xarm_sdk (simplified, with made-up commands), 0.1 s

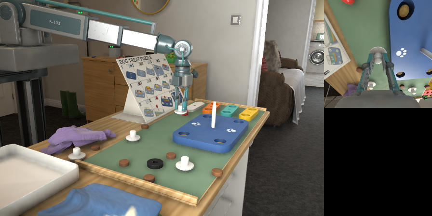R 707 177 90, 0 0 -100, 98 -17 0, 20. Camera 1121 -847 389, -42 87 -27, 90 44 1
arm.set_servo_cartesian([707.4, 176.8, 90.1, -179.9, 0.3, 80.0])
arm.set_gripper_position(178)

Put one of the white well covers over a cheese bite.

arm.set_servo_cartesian([752.4, 225.7, 98.1, -180.0, 0.0, 80.0])
arm.set_gripper_position(127)
